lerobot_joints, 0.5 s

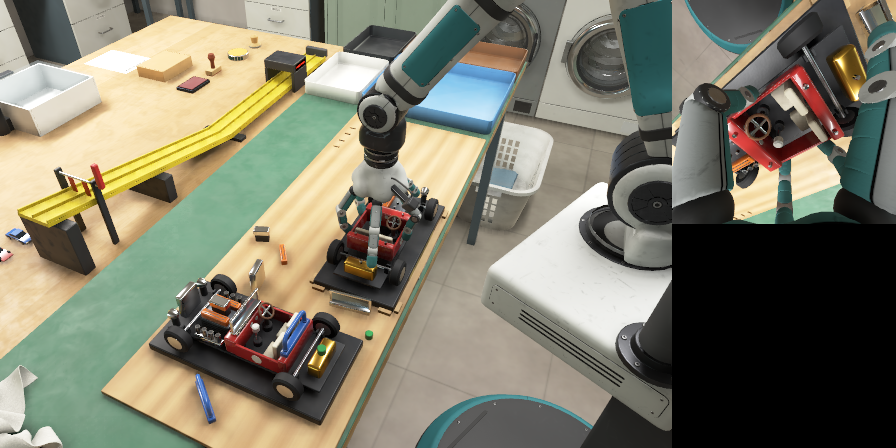R joints -23 17 128 0 35 1, 433 159 81, 0 0 -100, 92 38 0, 94, tips 0 -58 147, 112 -36 130, 30 43 147, -30 44 147, -112 -36 129. Torso joints 687. Base. Camera -86 715 730, 57 -50 -65, -66 -75 0
{"j1.pos": -23.0, "j2.pos": 16.8, "j3.pos": 127.9, "j4.pos": -0.2, "j5.pos": 35.5, "j6.pos": 0.6, "grip.pos": 59, "thumb_x.pos": 0.0, "thumb_y.pos": -58.4, "thumb_z.pos": 146.8, "index_x.pos": 111.8, "index_y.pos": -36.2, "index_z.pos": 129.5, "middle_x.pos": 30.2, "middle_y.pos": 43.4, "middle_z.pos": 146.5, "ring_x.pos": -30.0, "ring_y.pos": 43.8, "ring_z.pos": 146.6, "little_x.pos": -111.7, "little_y.pos": -36.5, "little_z.pos": 129.1, "t1.pos": 687.4, "forward.pos": 0.0, "left.pos": 0.0, "turn_left.pos": 0.0}

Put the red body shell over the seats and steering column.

{"j1.pos": -23.1, "j2.pos": 18.8, "j3.pos": 127.9, "j4.pos": -0.2, "j5.pos": 33.5, "j6.pos": 0.8, "grip.pos": 50, "thumb_x.pos": 0.0, "thumb_y.pos": -32.8, "thumb_z.pos": 141.8, "index_x.pos": 112.0, "index_y.pos": -36.2, "index_z.pos": 129.3, "middle_x.pos": 19.8, "middle_y.pos": 24.6, "middle_z.pos": 142.5, "ring_x.pos": -19.2, "ring_y.pos": 25.3, "ring_z.pos": 141.9, "little_x.pos": -111.9, "little_y.pos": -36.6, "little_z.pos": 128.9, "t1.pos": 687.5, "forward.pos": 0.0, "left.pos": 0.0, "turn_left.pos": 0.0}
